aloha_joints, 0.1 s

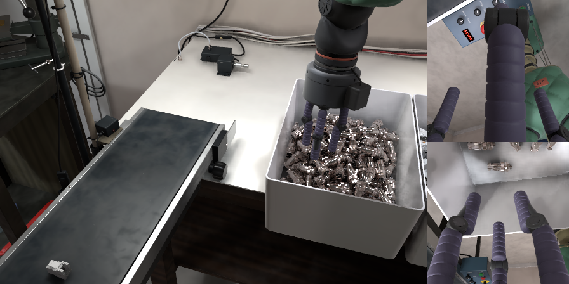R joints 54 23 15 76 -8 56 -165, 360 -630 175, 1 14 -99, -90 -42 -7, 40. L joints -28 41 -3 71 -18 81 32, 571 -23 426, 0 0 -100, 0 -100 0, 102. Torso joints 387. Camera 351 -73 619, 27 -73 -63, -94 -33 -2
[-0.486, 0.713, -0.046, 1.236, -0.312, 1.415, 0.561, 1.00, 0.940, 0.409, 0.259, 1.334, -0.141, 0.970, -2.884, 0.40, 0.387]

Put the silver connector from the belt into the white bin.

[-0.486, 0.713, -0.046, 1.236, -0.312, 1.415, 0.561, 1.00, 0.927, 0.378, 0.230, 1.321, -0.145, 1.044, -2.852, 0.56, 0.387]
